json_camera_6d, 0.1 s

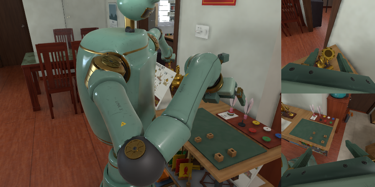R 276 23 683, 55 43 71, 77 6 -63, 110. L 251 -284 1776, 23 20 95, 96 9 -25, 60. Base. Camera 720, -1 -91 -41
{"right": {"position": [0.276, 0.023, 0.683], "rotation": [0.314, -0.902, 0.296, 0.771, 0.061, -0.634], "gripper": 0.110}, "left": {"position": [0.251, -0.284, 1.776], "rotation": [0.138, -0.976, 0.170, 0.963, 0.092, -0.254], "gripper": 0.060}, "base": [0.000, 0.000, 0.000]}

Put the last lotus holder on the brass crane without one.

{"right": {"position": [0.276, 0.023, 0.682], "rotation": [0.314, -0.902, 0.296, 0.771, 0.061, -0.634], "gripper": 0.110}, "left": {"position": [0.250, -0.299, 1.752], "rotation": [0.135, -0.976, 0.171, 0.964, 0.089, -0.251], "gripper": 0.060}, "base": [0.000, 0.000, 0.000]}
